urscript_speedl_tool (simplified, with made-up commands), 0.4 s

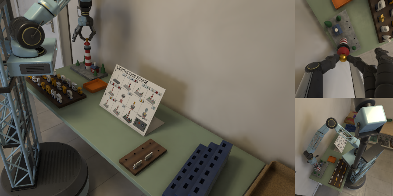R -425 669 1863, 0 100 0, -96 0 -29, 19, tips 0 -24 176, 30 99 175, 0 18 178, -30 98 175. Base. Camera 951, 4 54 84, 100 -8 0

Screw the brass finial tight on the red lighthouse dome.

speedl(in_tool([-0.005, -0.003, 0.000, 0.01, 0.00, 1.76]), a=5)
rq_move(248)
set_thumb([0.000, 0.000, 0.000])
set_index([0.000, 0.000, 0.000])
set_middle([0.000, 0.000, 0.000])
set_ring([0.000, 0.000, 0.000])
set_base([0.000, 0.000, 0.000])
